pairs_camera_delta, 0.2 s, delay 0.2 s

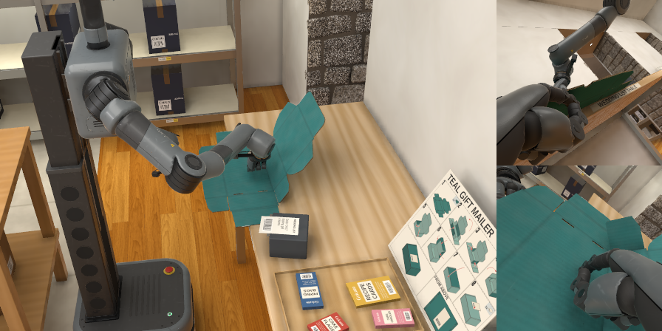R 24 37 2048, 2 84 55, -7 -55 83, 0, tips 35 77 95, 30 110 121, 6 40 65, -13 38 59. L -170 61 2172, 66 73 -18, -36 51 78, 0, tips 35 -77 94, 30 -110 121, 6 -40 65, -13 -37 59. Base. Camera 2021, -3 -82 -57

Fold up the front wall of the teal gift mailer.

R: position x=-1 y=+9 z=+5 rotation rx=-2.6 ry=+0.5 rz=+0.1 thumb thumb_x=+0 thumb_y=+0 thumb_z=+0 index index_x=+0 index_y=-1 index_z=+0 middle middle_x=+0 middle_y=+0 middle_z=+1 ring ring_x=+0 ring_y=+0 ring_z=+0 | L: position x=+3 y=-31 z=-25 rotation rx=+4.5 ry=+2.9 rz=+7.6 thumb thumb_x=+0 thumb_y=-1 thumb_z=+0 index index_x=+0 index_y=+0 index_z=-1 middle middle_x=+0 middle_y=+0 middle_z=+1 ring ring_x=+0 ring_y=+1 ring_z=+1 | base forward=+0 left=+0 turn_left=+0.0
